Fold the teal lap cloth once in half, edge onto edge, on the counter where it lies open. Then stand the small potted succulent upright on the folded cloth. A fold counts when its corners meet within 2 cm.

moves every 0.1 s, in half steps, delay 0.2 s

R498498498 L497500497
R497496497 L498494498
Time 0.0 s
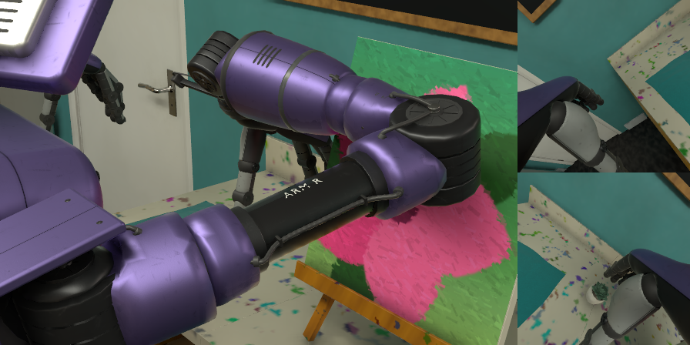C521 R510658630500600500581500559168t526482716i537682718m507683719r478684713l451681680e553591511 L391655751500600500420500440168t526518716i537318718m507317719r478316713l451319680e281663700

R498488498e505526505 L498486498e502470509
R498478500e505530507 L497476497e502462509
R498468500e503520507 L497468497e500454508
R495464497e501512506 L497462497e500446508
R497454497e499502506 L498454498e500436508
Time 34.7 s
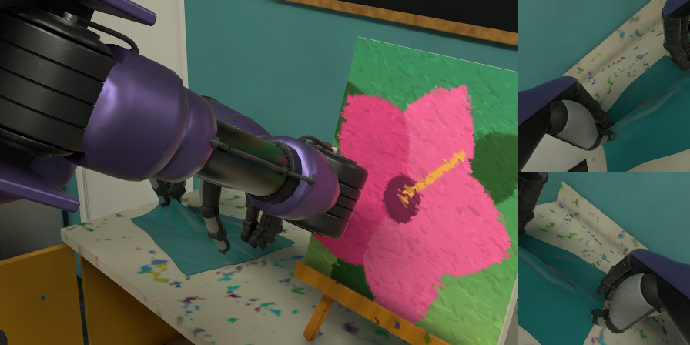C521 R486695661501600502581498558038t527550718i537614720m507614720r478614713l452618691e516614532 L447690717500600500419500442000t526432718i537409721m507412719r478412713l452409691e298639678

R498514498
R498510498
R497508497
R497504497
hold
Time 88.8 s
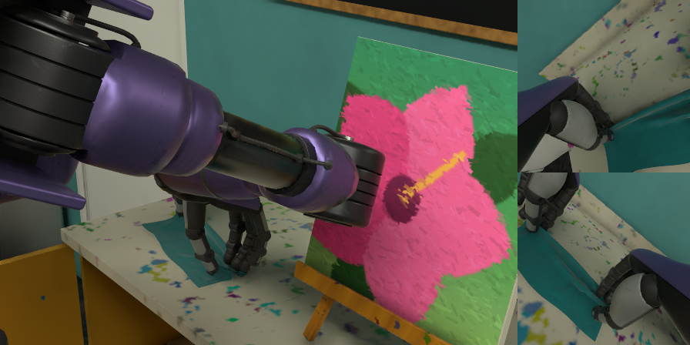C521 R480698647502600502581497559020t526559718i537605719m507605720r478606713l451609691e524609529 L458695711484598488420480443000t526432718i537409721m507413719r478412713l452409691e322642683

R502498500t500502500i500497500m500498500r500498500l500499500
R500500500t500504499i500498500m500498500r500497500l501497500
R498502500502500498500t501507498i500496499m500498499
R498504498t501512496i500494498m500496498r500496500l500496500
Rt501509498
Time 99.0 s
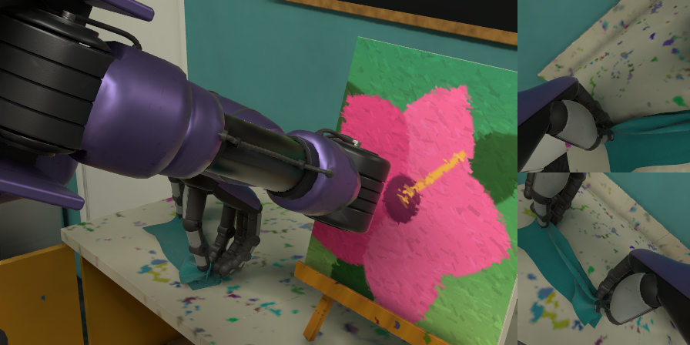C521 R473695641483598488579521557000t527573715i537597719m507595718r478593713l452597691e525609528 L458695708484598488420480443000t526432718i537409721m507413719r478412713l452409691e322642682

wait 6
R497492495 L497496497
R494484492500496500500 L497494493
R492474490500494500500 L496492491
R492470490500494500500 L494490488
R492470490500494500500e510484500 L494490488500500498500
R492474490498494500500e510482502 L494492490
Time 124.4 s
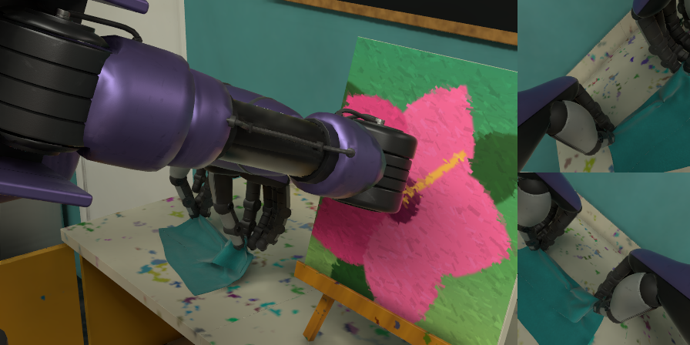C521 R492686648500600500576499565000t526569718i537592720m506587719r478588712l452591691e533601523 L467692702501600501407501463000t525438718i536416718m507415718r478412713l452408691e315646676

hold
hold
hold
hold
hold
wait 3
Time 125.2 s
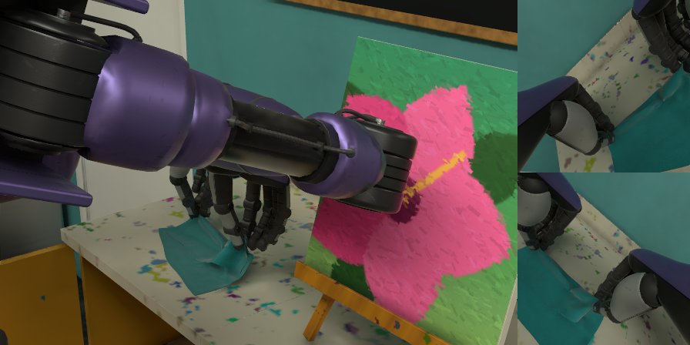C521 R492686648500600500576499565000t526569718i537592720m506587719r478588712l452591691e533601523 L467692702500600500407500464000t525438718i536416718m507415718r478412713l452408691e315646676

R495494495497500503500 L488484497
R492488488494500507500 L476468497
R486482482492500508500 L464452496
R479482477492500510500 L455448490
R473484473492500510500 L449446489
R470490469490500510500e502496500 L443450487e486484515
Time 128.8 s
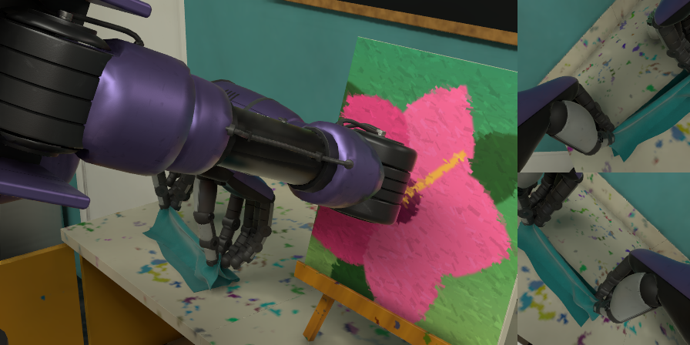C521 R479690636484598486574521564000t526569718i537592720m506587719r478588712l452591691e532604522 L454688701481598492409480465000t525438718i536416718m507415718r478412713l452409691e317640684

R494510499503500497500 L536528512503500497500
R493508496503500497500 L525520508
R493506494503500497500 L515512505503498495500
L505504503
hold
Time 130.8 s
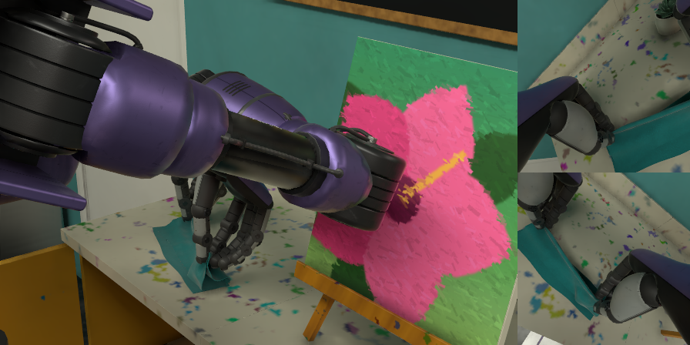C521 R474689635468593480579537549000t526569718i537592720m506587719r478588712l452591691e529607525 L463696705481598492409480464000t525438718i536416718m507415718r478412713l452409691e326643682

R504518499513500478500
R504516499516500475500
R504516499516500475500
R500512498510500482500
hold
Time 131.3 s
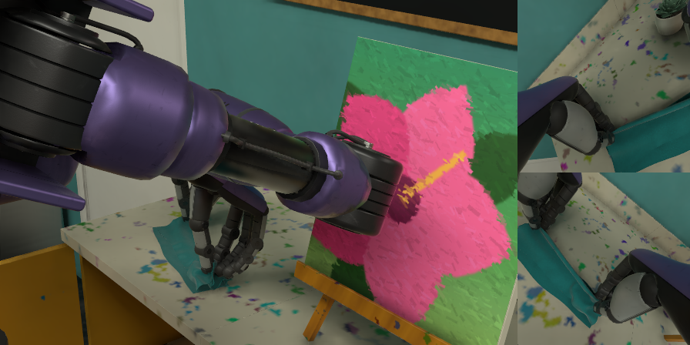C521 R477694636486599492584516552000t526569718i537592720m506587719r478588712l452591691e528609524 L463696705481598492409480464000t525438718i536416718m507415718r478412713l452409691e326643682

R498500500500500498500
hold
hold
hold
R502478502e505484505
R507454506501500496500e510472508
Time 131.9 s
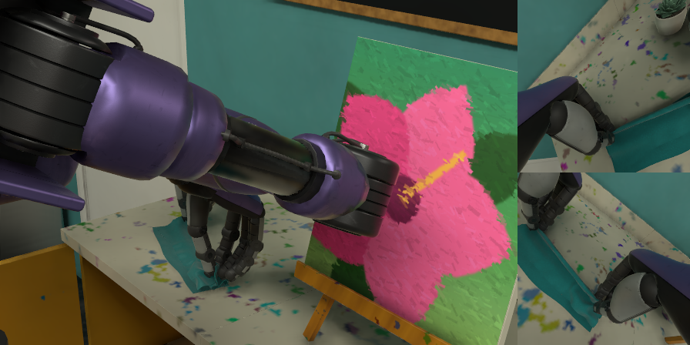C521 R477695636490599494585512552000t526569718i537592720m506587719r478588712l452591691e527610524 L463696705481598492409480464000t525438718i536416718m507415718r478412713l452409691e326643682

R515432514e514462511
R525426518501500496500e514460511
R531426525503500495500e514458511
R535434526504498493500
R536458522504500491500
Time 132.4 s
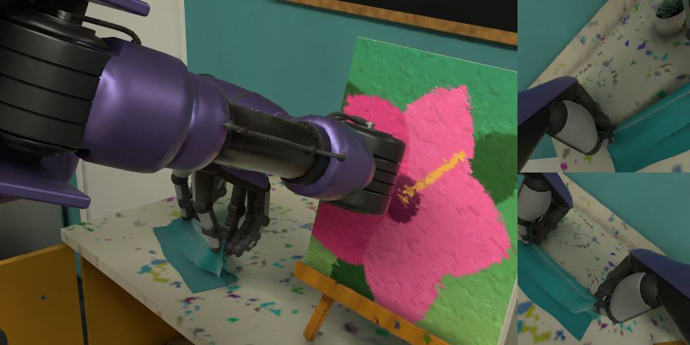C521 R483679641493600497585508552000t526569718i537592720m506587719r478588712l452591691e531600527 L463696705481598492409480464000t525438718i536416718m507415718r478412713l452409691e326643682

R535482516507500489500
R535516510507502489500
R538536504506504491500
R533548501502506500500e501520486
R523550499495506511500e501518486
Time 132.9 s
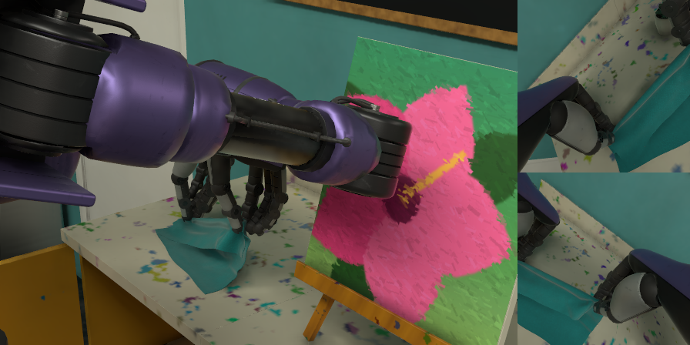C521 R494678645501600500586499552000t526569718i537592720m506587719r478588712l452591691e532598527 L463696705481598492409480464000t525438718i536416718m507415718r478412713l452409691e326643682

R510544494489504522500
R496536491485504529500
R484528488485504531500
R478524487487502530500
R474520488491500523500
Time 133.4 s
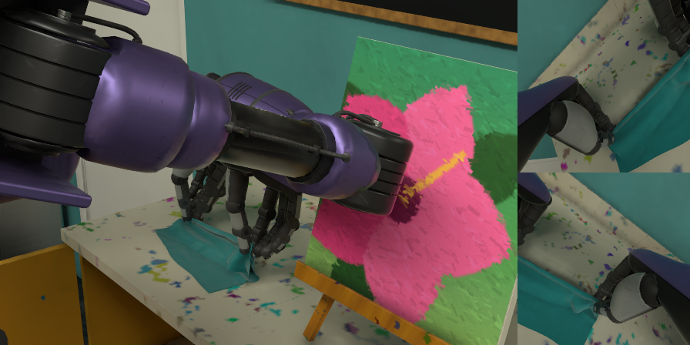C521 R494689644480597488585523547000t526569718i537592720m506587719r478588712l452591691e531603525 L463696705481598492409480464000t525438718i536416718m507415718r478412713l452409691e326643682

R474518488495500515500
R471518485502500500500e494512499
R471518485510502484500
R472514488514500474500
R478510489512500472500
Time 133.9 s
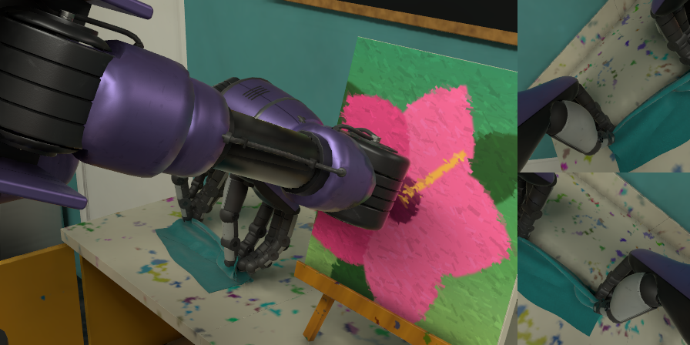C521 R487694640472595485583531546000t526569718i537592720m506587719r478588712l452591691e530607523 L463696705481598492409480464000t525438718i536416718m507415718r478412713l452409691e326643682

R487506493508500483500
hold
hold
hold
hold
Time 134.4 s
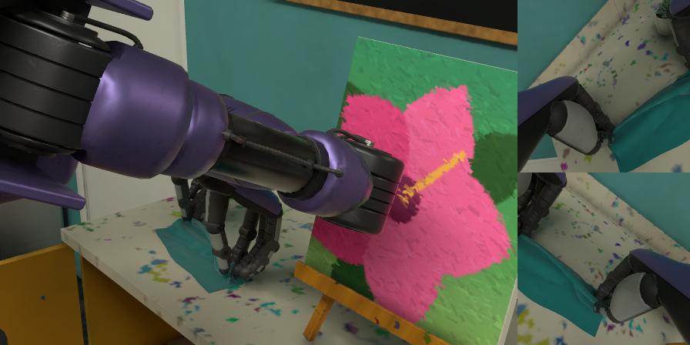C521 R485696640485599492586517547000t526569718i537592720m506587719r478588712l452591691e529608524 L463696705481598492409480464000t525438718i536416718m507415718r478412713l452409691e326643682

hold
hold
R498498498500500498500
hold
hold
hold
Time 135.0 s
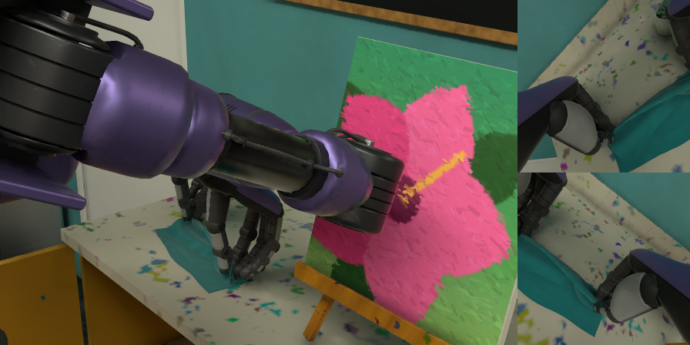C521 R485696639485598492586517547000t526569718i537592720m506587719r478588712l452591691e529608524 L463696705481598492409480464000t525438718i536416718m507415718r478412713l452409691e326643682

hold
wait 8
R500482502500500498500 L498488502500498498500
R501462506503498497500 L497478505503496497500
R502442511503496495500e507468514 L496466509504496493500
R504434511504496493500e508462518 L495462511502494492500
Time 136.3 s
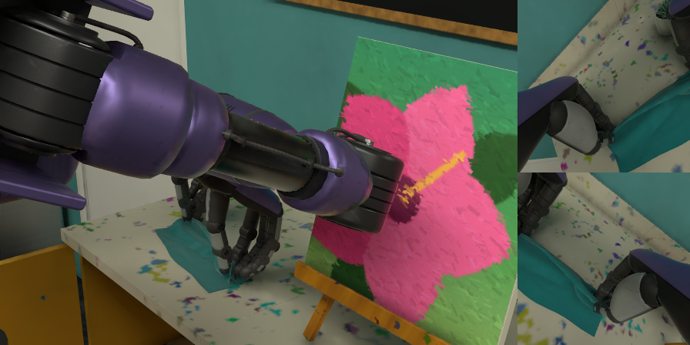C521 R486694640486599492587516547000t526569718i537592720m506587719r478588712l452591691e529607524 L463695705482598493409481463000t525438718i536416718m507415718r478412713l452409691e326642683

R508426518504496493500e505460522 L496458516502492492500
R511422523502496492500e506458520 L496458518504492493500
R518418529502496492500e505452522 L499454522506492491500
R520422531504496493500 L501456525504492491500
R525426536506496491500 L506460528504490491500
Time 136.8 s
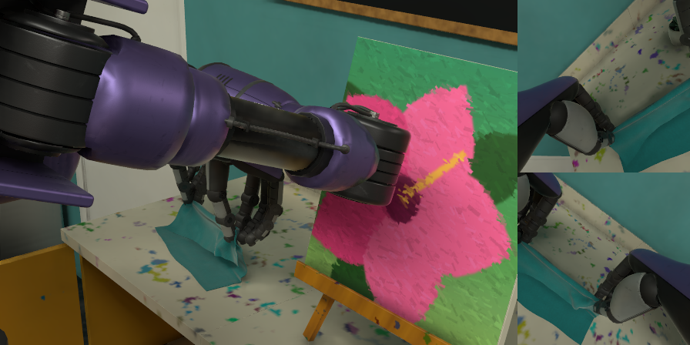C521 R489675645493600496586508551000t526569718i537592720m506587719r478588712l452591691e532595529 L463684710491599495410490457000t525438718i536416718m507415718r478412713l452409691e321641683

R528432541506496491500 L507464530506492491500
R533438544506496491500e500460518 L511466531506492491500
R536442549506496491500e500460516 L511466533506492491500
R541450552508496492500e496468518 L512474536506492491500
R545460553508496492500e495478513 L516480537506492491500
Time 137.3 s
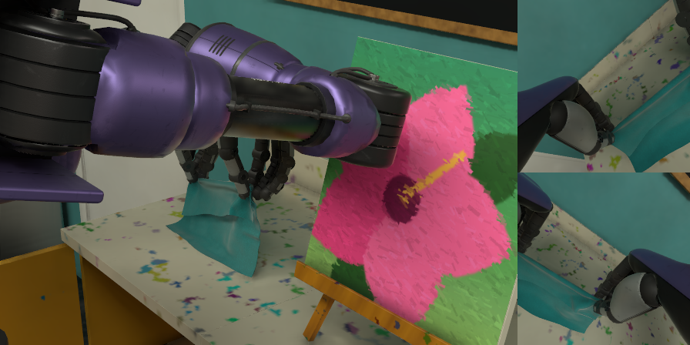C521 R497657657501600500584500555000t526569718i537592720m506587719r478588712l452591691e532583535 L466674718500600500414500449000t525438718i536416718m507415718r478412713l452409691e321640684

R542472550510496492500e496486509 L517484535506492491500
R537480543510498492500 L512488529506492491500
R530488531508498494500 L508492520506494493500
R521490523507498495500 L505494513505496495500
R512494511 L503498507
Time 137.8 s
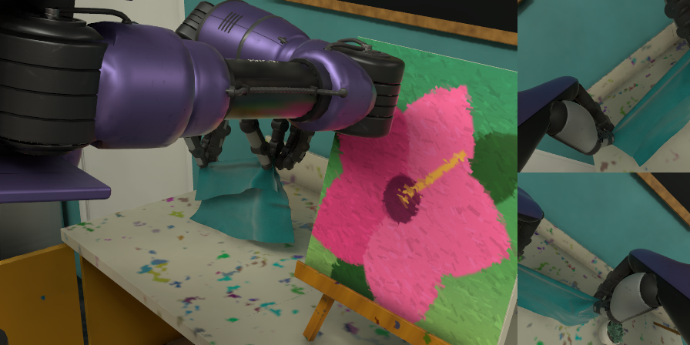C521 R509649671507600503581493558000t526569718i537592720m506587719r478588712l452591691e530577539 L471669728507600504418508443000t525438718i536416718m507415718r478412713l452409691e323641684

R504498501507500497500
hold
hold
R499498496
hold
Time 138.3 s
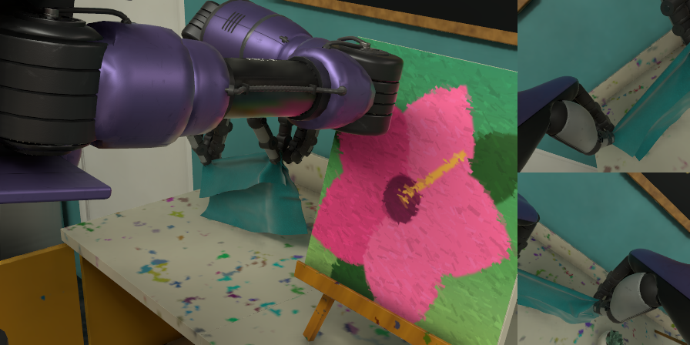C521 R511648674509599506581490558000t526569718i537592720m506587719r478588712l452591691e530578538 L472669729509599505419510443000t525438718i536416718m507415718r478412713l452409691e323641684

hold
hold
hold
hold
hold
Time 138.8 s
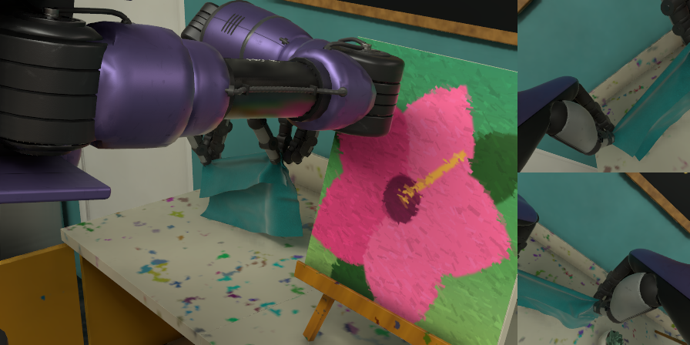C521 R511648674509599506581489558000t526569718i537592720m506587719r478588712l452591691e530578538 L472669729509599506419511443000t525438718i536416718m507415718r478412713l452409691e323641684

hold
hold
R504494501 L501474504
R509490504 L506452510
R517488508 L511444517
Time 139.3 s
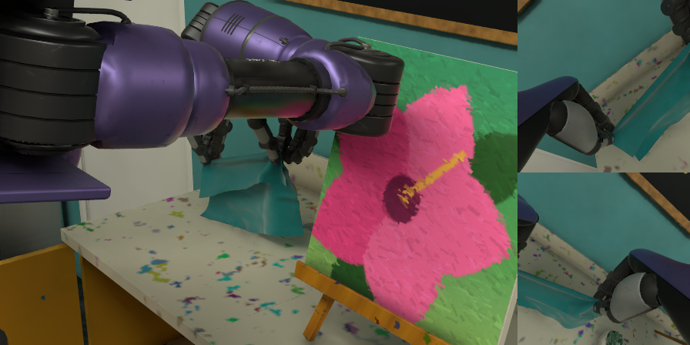C521 R511648674509599506581489558000t526569718i537592720m506587719r478588712l452591691e530578538 L472669729509599506419510443000t525438718i536416718m507415718r478412713l452409691e324641684

R519490508 L513454517
R511496505 L508470510
R498506498 L502490502
R482520488e496514501 L487510493
R470534479 L475526484
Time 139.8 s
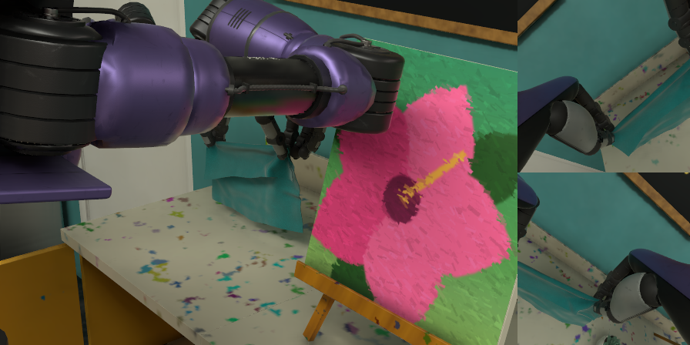C521 R515647676508600506581490558000t526569718i537592720m506587719r478588712l452591691e530577538 L475658733508600505419510443000t525438718i536416718m507415718r478412713l452409691e329637688

R456548468503500497500 L465538476503500497500
R445560461 L456546468503500497500
R438568455501500496500e487550495 L451552464503500497500
R438568455501500496500e486544497 L449554464503500497500
R436570457501500496500e482548498 L449558464500500498500
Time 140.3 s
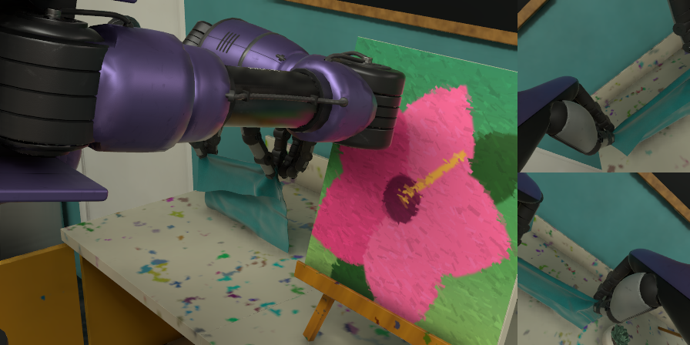C521 R506659669510599508581487558000t526569718i537592720m506587719r478588712l452591691e530586535 L468667728511599507419513443000t525438718i536416718m507415718r478412713l452409691e315642681

R436572455e480550499 L449558464500500498500
R434572454498500498500e478548499 L449556464500500498500
R437570453498500498500e476554497 L449556464502500498500
R438566457498500498500e467584482 L452552467
R444564459498500498500e456614468 L455550465500498500500
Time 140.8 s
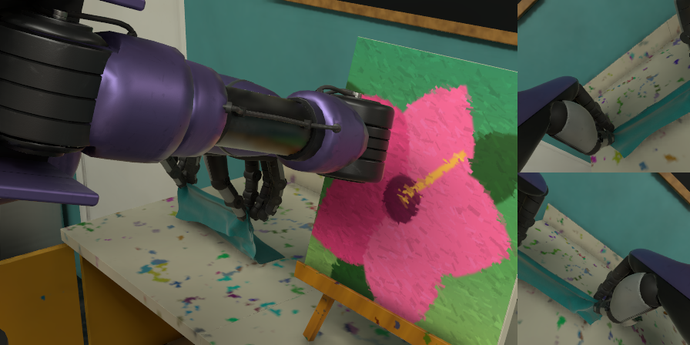C521 R490678657514598512580482557000t526569718i537592720m506587719r478588712l452591691e525599534 L455682718516598510420518443000t525438718i536416718m507415718r478412713l452409691e295645669

R451558462500500498500e450618460 L461542471500498498500
R455554465501500496500e450608458 L463540473502500500500
R461542471e455588463 L470532479
R470532479e464568469 L477524485500500502500
R486516489e480538479 L488512491
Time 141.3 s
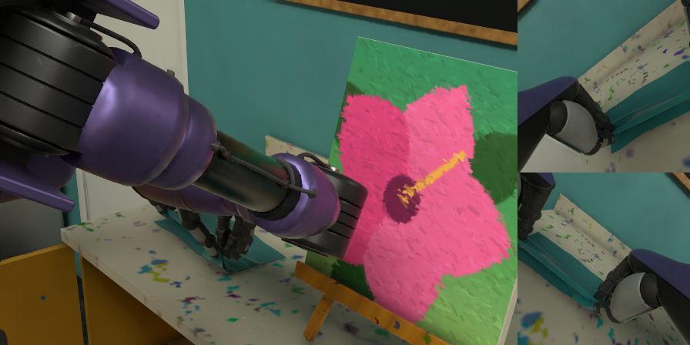C521 R476693647517598512579480557000t526569718i537592720m506587719r478588712l452591691e513627525 L445693711518598512420522444000t525438718i536416718m507415718r478412713l452409691e282647658

R495506495e494512490
Re503498497
hold
Rm501497498 L496500499
Rt501508497i499496498m501503499r500506501l499506500 Lt502493498i500496501m500494501r500494501l499494500
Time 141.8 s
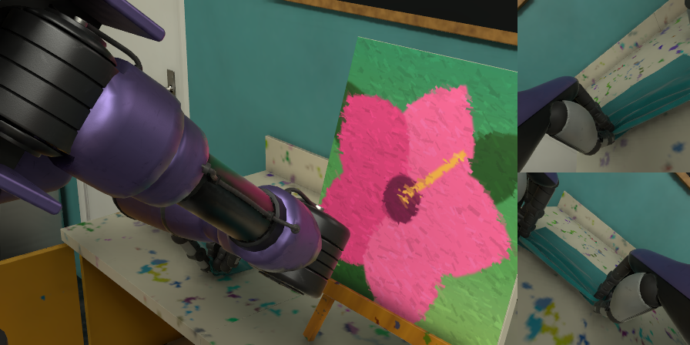C521 R474697645517598512580479557000t526569718i537592720m506587719r478588712l452591691e510631522 L443696709517598512420521444000t525438718i536416718m507415718r478412713l452409691e281647657

R498498498t500493499i499511500m500515500r499518501l499516500 Lt502505499i501483503m500480502r500483501l499487500
Rt500481500i499511498m500517499r500525500l501518500 Lt501514500i501470502m500473502r500476500l500473500
Rt500478501i500521500m500523501l501518500 Lt501517501i501472500m500482500r501484499l500479500
Rr500511500l501512500 Lt500511501m500486500r500487499l500485499
Rt500495500r500504500l500509500 Lt500504500i500494499r500493500l501495499
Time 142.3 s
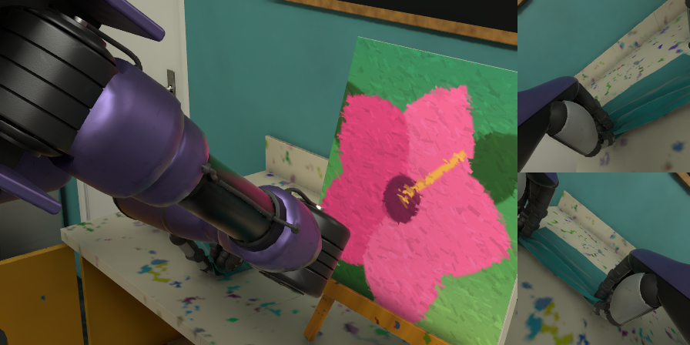C521 R474697645517598512579479557019t526557717i536602719m507603718r478610713l452608691e510631522 L443696709517598512420521444027t526446717i537394721m507392720r478391713l451388692e281647657

Lm500495500
hold
hold
hold
R497488497499500504500 L497488497498500502500
R497476497496500507500 L497476497497500505500
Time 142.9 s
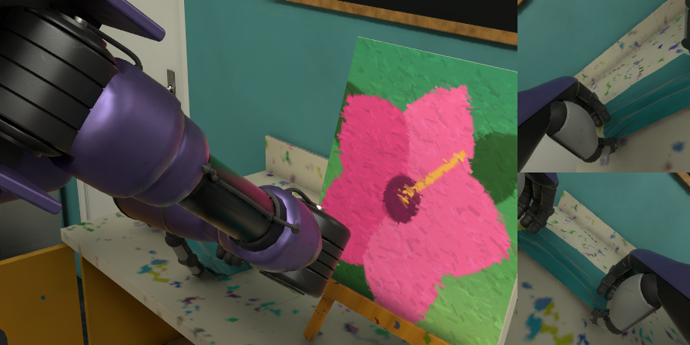C521 R474697645517598512580479557041t526548718i537615720m507615719r478616713l452620691e510631522 L443696709517598512420521444043t526453718i537384719m507383719r478383713l452379691e281647657

R503464503492504510500 L500462498493504513500
R512460509488508516500e508476520 L503460497488508518500
R519462515487508520500e519460525 L504462501487508520500
R525466518488504518500e529446527 L504472501487506520500
R516476512492502510500e520460519 L502480498491504512500
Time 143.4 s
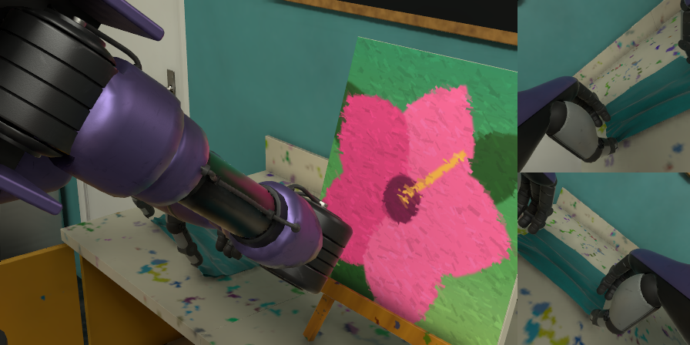C521 R475689646505600504584494554041t526548718i537615720m507615719r478616713l452620691e512627525 L442689708506600504416507446044t526453718i537383719m507383719r478382713l452379691e288641670

Re508482508 L498488498
hold
R495498497502500498500
R500500498
R513502507503500497500e511482507 L513500507501500496500
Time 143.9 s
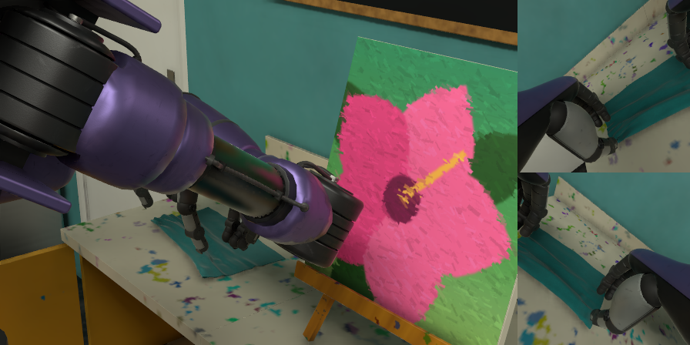C521 R477686648500600500584500554041t526548718i537615720m507615719r478616713l452620691e514622528 L442686708500600500415500447044t526453718i537383719m507383719r478382713l452379691e293639675

R522502519504500493500e514474511 L529502519504500493500
R538502533507500489500e508478512 L546506531507500489500
R550508540509502488500e502486509 L561508538509500486500
R556514543511502486500e498492508 L566512542510500484500
R554520541512502484500e494498507 L565516541512500482500
